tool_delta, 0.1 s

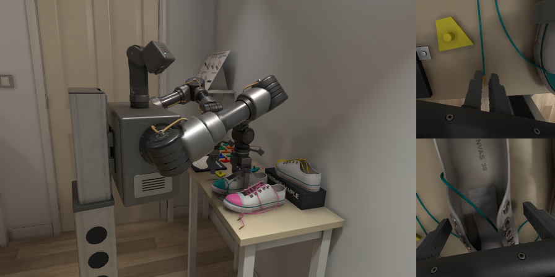R 156 462 1079, 0 100 0, 31 0 -95, 110. L 40 457 1175, 0 100 0, 2 0 -100, 12. Base. Camera 507, 1 25 97, 100 -4 0

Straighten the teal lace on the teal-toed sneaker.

R499499467 L500500500 B500500500
